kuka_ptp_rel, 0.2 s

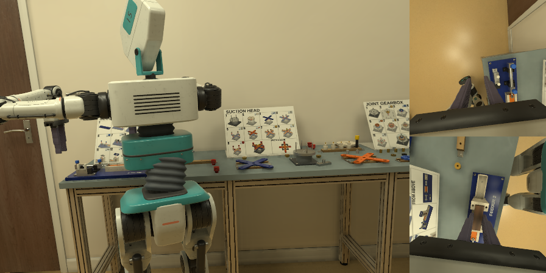R joints 99 1 -94 94 -82 86 20, 364 74 139, 0 0 -100, -95 30 0, 24. L joints 82 93 -70 126 -83 99 -74, 311 403 168, 0 0 -100, 95 -31 0, 38. Torso joints 365. Base. Camera -1137 151 434, 94 -28 -18, -30 -95 -5

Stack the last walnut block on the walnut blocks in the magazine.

R: PTP_REL {A1 -0.50, A2 -0.05, A3 -0.47, A4 0.09, A5 -0.54, A6 -0.47, A7 0.10}
R: GRIP(0.0)
